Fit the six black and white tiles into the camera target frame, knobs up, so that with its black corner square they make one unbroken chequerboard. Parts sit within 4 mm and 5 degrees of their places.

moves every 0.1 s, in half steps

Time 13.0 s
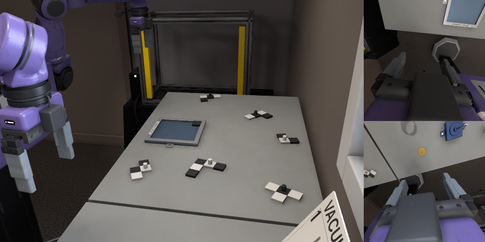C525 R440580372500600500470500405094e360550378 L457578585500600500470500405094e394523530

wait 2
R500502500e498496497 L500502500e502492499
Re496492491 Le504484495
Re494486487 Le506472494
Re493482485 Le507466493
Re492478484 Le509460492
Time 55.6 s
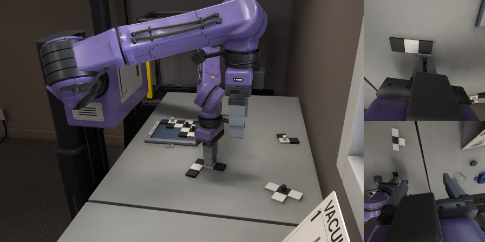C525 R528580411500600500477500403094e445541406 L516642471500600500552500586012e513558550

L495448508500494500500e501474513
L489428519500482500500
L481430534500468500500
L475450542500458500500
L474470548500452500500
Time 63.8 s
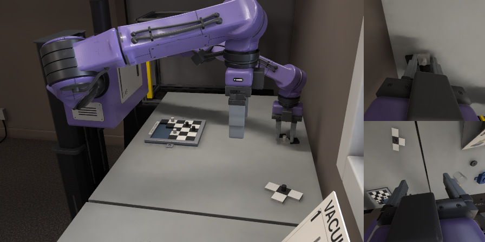C525 R528580411500600500477500403094e445541406 L582641505500600500405500530036e518570556

hold
hold
hold
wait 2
L494474502500498500500
L485450503500494500500
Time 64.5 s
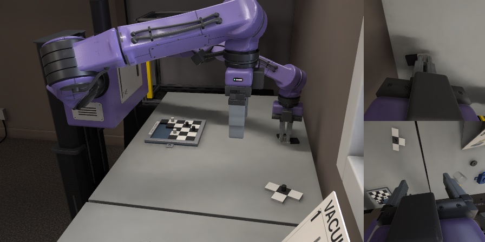C525 R528580411500600500477500403094e445541406 L582641505500600500405499530011e518569556

L457430506500482500500
L424432511500472500500e495376563
L393448514500462500500
L377466515499456503500
L368484516499452503500
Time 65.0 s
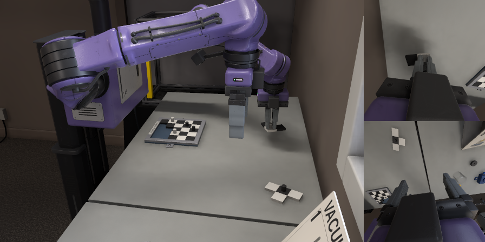C525 R528580411500600500476500403094e445542406 L570630506501600500401501514011e516545567

L368494516499450503500
L366500517501450502500
L366500517501450502500e446422508
L366500517501450502500
L368500516499450503500
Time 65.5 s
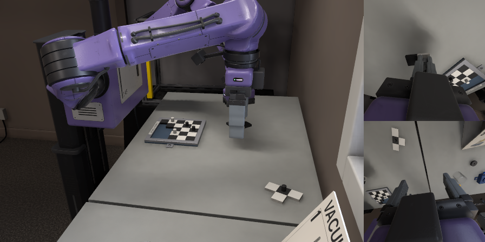C525 R528580411500600500476500403094e445541406 L543628509501600500402501479011e505527570

L368500516499450503500
L368500516501450502500
L368500516501450502500
L369500515501450502500
L369500515501450502500
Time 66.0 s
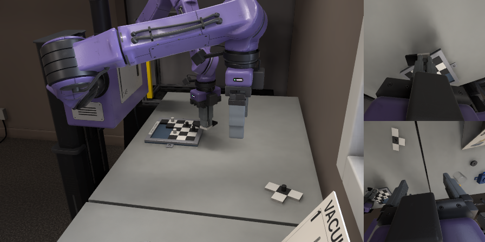C525 R528580411500600500477500403094e445541406 L516628512501600500416501446011e489514567

L370502517501450502500e424466492
L372506515499452503500e443474501
L377510515499454503500e464484507
L390520514499460503500e480492499
L407530510500466500500e490502488
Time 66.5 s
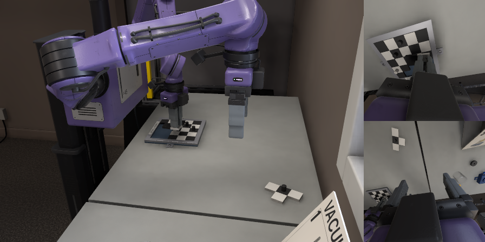C525 R528580411500600500477500403094e445541406 L487630516500600500441500419011e476509566

L433538507501476502500e504510476
L457540504499484503500e512516471
L479530501e515512479
Le509508487
L498506501
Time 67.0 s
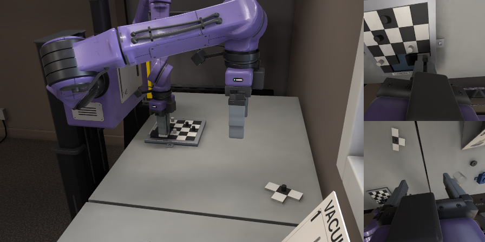C525 R528580411500600500477500403094e445541406 L478637517499600500451500413011e478511562

hold
hold
hold
hold
L500502500
hold
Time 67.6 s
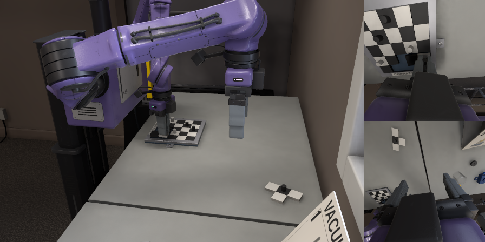C525 R528580411500600500477500403094e445541406 L478637517499600500451499413011e478511562

L499504498
hold
hold
hold
hold
L503498501 B499500500
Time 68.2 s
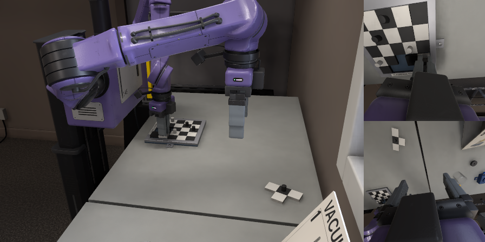C525 R528580411500600500477500403094e445541406 L478638516499600500451499413011e478511561

L509498499 B496500500
L517498496 B493500500
L521500496 B490500500
L525500494 B488500500
L525500494501500497500 B488500500
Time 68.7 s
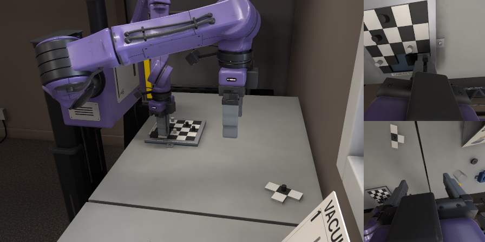C525 R525580412500600500476500403094e442541407 L478637517499600500451499413011e476512562

L520500494 B491500500
L515500497
L509500499500500500500
hold
hold
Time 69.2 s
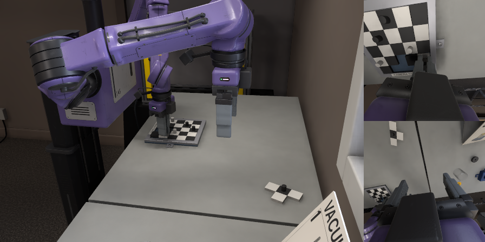C525 R522580412500600500476500403094e439541408 L478637516500600500451500413011e474512562

hold
hold
L498498501
L498496501
L498498501
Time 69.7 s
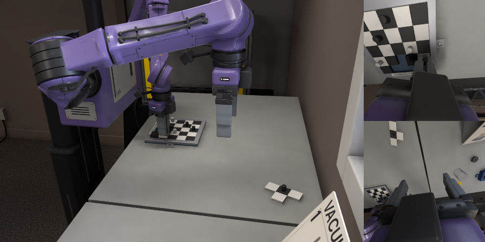C525 R522580412500600500476500403094e439541408 L478637517500600500451500413011e474512563

L498502501
L500508500
L500510500e510508494
L501512497e516510495
L501510497e517510496
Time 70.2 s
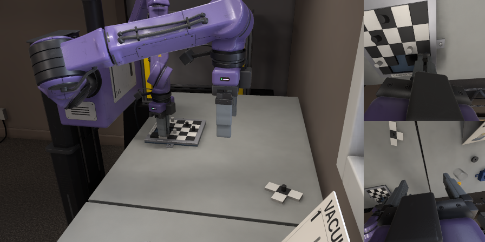C525 R522580412500600500476500403094e439541408 L478639516500600500451500413011e476513562

L501508497
L501506497
hold
hold
hold
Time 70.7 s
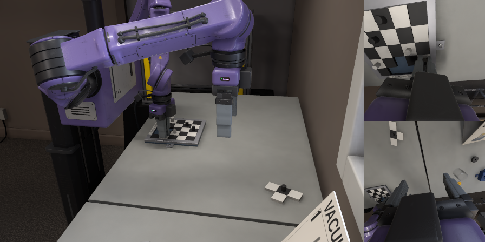C525 R522580412500600500476500403094e439541408 L478640516500600500451500413011e477514561

R510510505500490500460 L500500500500500500510
R522522512500480500460 L500496500500500500509
R537534521500468500460 L505474504
R546544527500462500482 L512448511500500500516
R553548530500456500500 L533428536
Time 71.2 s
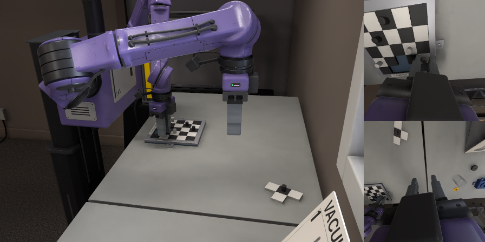C525 R527585415500600500491500400036e444542409 L479636516500600500451500413035e477512564

R555550531500454500500 L553424561
R557550533500452500500 L576434585
R557552533499452498500 L588446596e515494635
R555554531501452497500 L592456603e513504632
R555554531501452497500 L593462604
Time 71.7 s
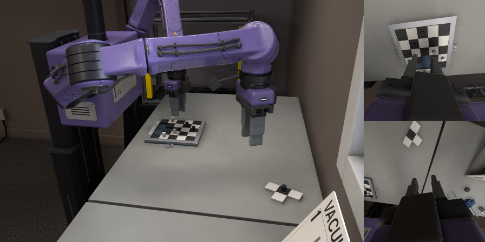C525 R537594421499600500522500402036e455545414 L491624530500600499451499413036e479509590

R555552531502452499500 L594464606
R555552531500452500500 L594466606
R557552530499452498500 L596466605
R557552530499452498500 L595466603e490526592
R557552530499450498500 L589468598
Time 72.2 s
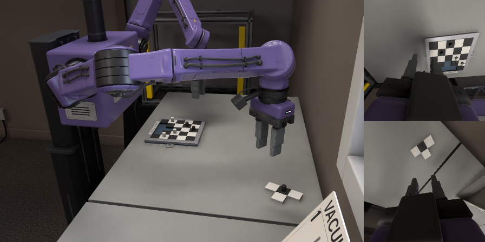C525 R550607428499600500556500417036e466550420 L513615554500600499451499413036e477513613

R555556531500450500500 L578472588
R555566531500452500500 L566476574
R552580529502456499500 L554480558502500499500
R545590521501462497500 L535488537
R533594514501472497500
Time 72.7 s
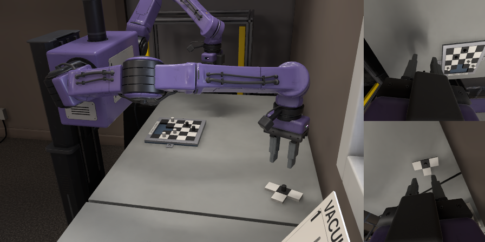C525 R561621434499600500580501441036e477559430 L526611568500600499451499413036e476517624

R521586510499482498500
R510570505
R504544502499496498500
R501522502
hold
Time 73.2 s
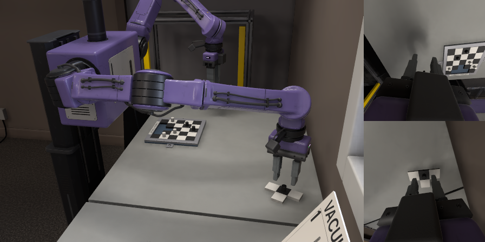C525 R564634435500600500585500448036e481566433 L527611569500600500451500413036e476517624

hold
R499500498
hold
R499510498
R499526498
R497538499
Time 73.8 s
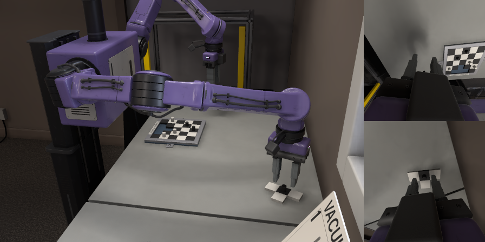C525 R563636435500600500585500448036e480567433 L527611569500600500451500413036e476517624

R499540498
R500530500
hold
hold
hold
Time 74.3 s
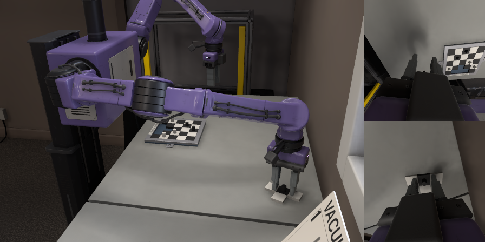C525 R563641435500600500585500447036e481570433 L527611569500600500451500413036e476517624

R498500501500500500464
hold
hold
hold
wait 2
R497472502500498500500
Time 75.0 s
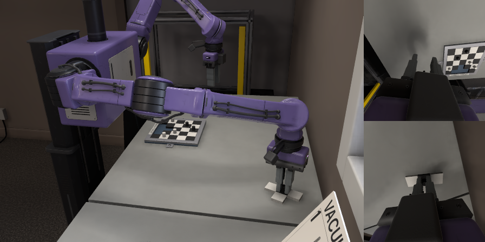C525 R563642435500600500585500447012e481570433 L527611569500600500451500413036e476517624

R490446511500494500500
R471428533500482500500
R449432554500468500500
R430450573501458502500
R424470582501452502500
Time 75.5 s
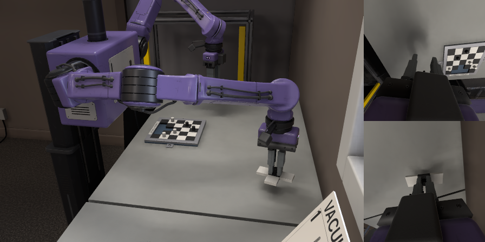C525 R557630442501600499592499461012e475560426 L527611569500600500451500413036e476517624

R420488587501450502500
R420496587501450502500
R420498587501450502500
R420500587501450502500
R420500587501448502500
